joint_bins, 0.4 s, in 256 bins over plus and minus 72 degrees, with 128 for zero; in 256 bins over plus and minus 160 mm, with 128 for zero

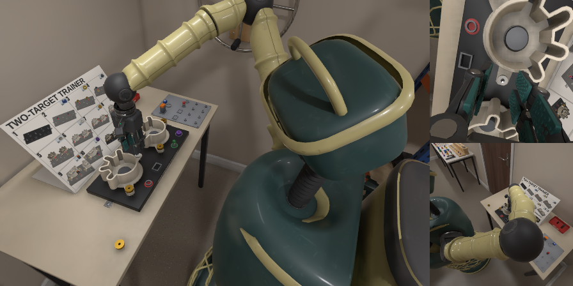R joints 140 27 51 118 -53 -64 -36, 595 -41 135, 0 1 -100, 98 22 0, 36. Torso joints 420. Base. Camera 101 324 737, 31 -64 -70, -85 -51 9

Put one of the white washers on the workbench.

127 127 121 128 125 134 137 82 128 128 128 128
